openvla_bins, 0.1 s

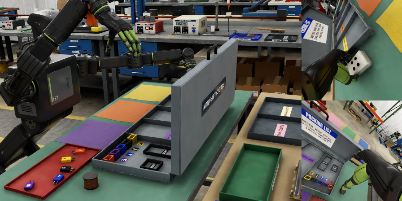R -93 -161 1241, 5 94 34, 90 11 -42, 96, tips 15 -12 123, 21 106 124, 4 106 125, -13 107 122, -28 104 102. L 242 -36 1982, 40 89 22, 25 -34 91, 50, tips 16 -16 124, 21 -81 125, 4 -82 125, -13 -78 121, -28 -78 109. Base. Camera 679, -5 -94 -34

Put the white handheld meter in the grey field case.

128 128 128 128 128 128 255 128 128 128 128 128 128 128 128 128 128 128 128 128 128 128 128 126 127 128 128 128 93 128 128 128 128 128 128 128 128 128 128 128 128 128 128 128 128 128 128
